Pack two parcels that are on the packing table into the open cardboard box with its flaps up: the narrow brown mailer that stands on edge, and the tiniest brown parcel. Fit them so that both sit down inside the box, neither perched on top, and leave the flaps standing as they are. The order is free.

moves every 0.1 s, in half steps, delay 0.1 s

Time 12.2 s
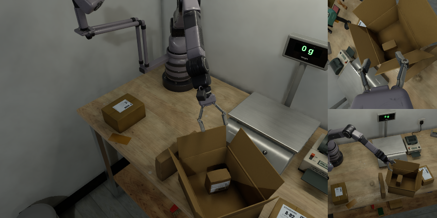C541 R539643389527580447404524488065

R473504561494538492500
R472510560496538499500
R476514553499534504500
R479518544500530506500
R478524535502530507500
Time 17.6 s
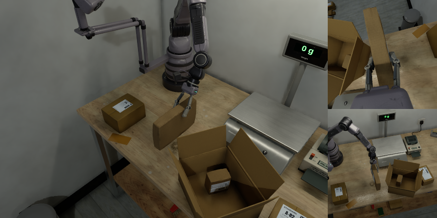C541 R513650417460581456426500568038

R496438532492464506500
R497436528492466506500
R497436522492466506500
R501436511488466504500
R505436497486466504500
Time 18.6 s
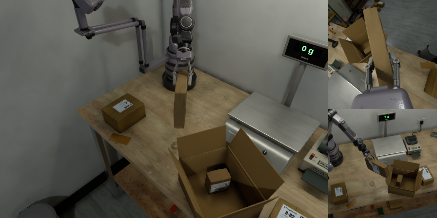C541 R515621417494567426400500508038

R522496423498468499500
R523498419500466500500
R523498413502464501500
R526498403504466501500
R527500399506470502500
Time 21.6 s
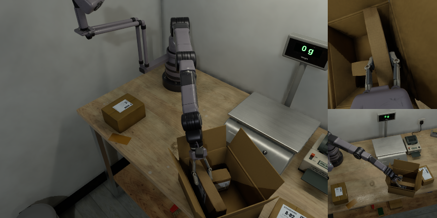C541 R530682362518582445405500469038

R500504500
hold
hold
R500500500
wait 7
R500500500500500500515
R500500500500500500514
hold
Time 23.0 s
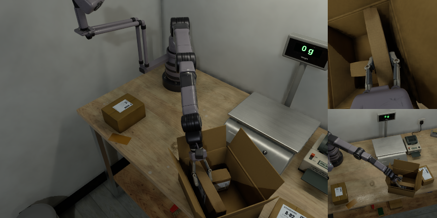C541 R530683362518582445405500469039

hold
R500496500
R500484500
R499468502502500501500
R499446504
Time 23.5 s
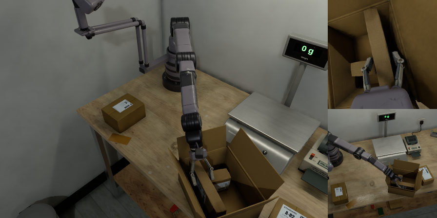C541 R530681362518582445405500469052

R499426504500500500540
R497408508
R496398513
R492394523
R489400532
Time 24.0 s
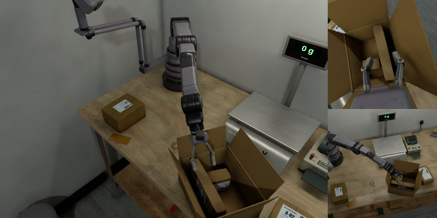C541 R530660364518582445405500469052

R485412544
R484428549
R486448542
R490470530
R495486515
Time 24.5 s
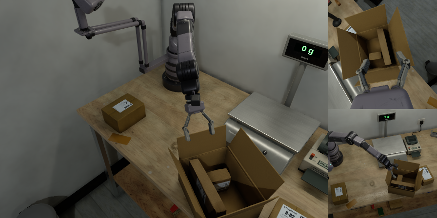C541 R526639375518582445405500469073

hold
hold
hold
hold
hold
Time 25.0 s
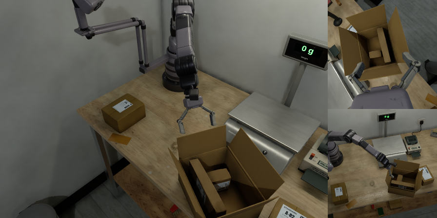C541 R525637376518582445405500469092

hold
hold
hold
hold
hold
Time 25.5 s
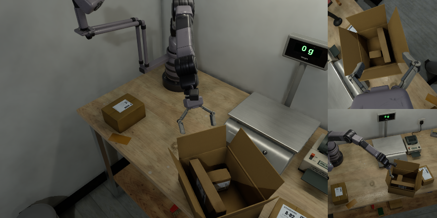C541 R526637376518582446405500469092

done
